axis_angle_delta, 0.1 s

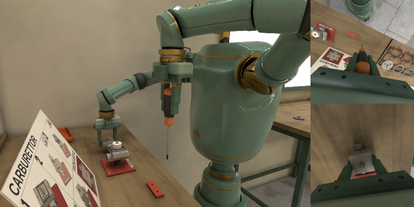R 518 -133 42, 0 0 -100, -98 -18 0, 55. L 369 264 302, 0 0 -100, -34 94 0, 29. Base. Camera 554 780 444, -26 -94 -23, -96 26 3

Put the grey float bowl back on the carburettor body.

right position: 0.0 0.1 3.6; gripper: 4.9
left position: 0.0 0.0 0.0; gripper: 0.0
